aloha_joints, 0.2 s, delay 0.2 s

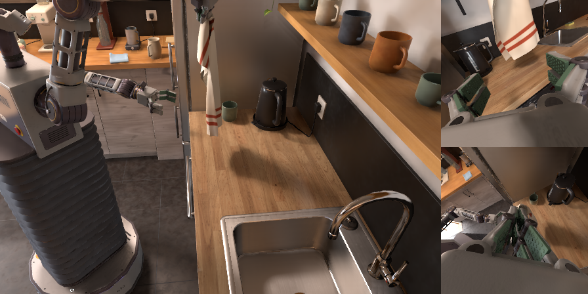R joints 164 2 118 69 56 107 -49, 474 -519 607, 48 46 -75, 15 -88 -45, 2. L joints 62 17 -82 105 25 -17 39, 483 -287 173, 27 -95 -13, -96 -28 1, 112. Torso joints 387. Camera -359 -1255 898, 62 49 -61, 63 -78 1
[1.082, 0.298, -1.435, 1.825, 0.440, -0.290, 0.681, 1.00, 2.866, 0.035, 2.059, 1.205, 0.976, 1.861, -0.860, 0.02, 0.387]

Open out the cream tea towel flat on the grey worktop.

[1.009, 0.298, -1.416, 1.800, 0.384, -0.246, 0.658, 1.00, 2.871, 0.057, 2.080, 1.166, 0.952, 1.878, -0.997, 0.00, 0.387]
